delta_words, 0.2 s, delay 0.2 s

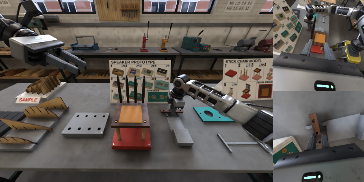R 221 426 391, 0 100 0, 0 0 -100, 17. L -187 101 281, 85 53 0, 0 0 -100, 40. Base. Head 0 35. Camera 1286, 0 57 82, 100 0 0

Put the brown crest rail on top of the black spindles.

R left 1 up 14 close 17 B500500500
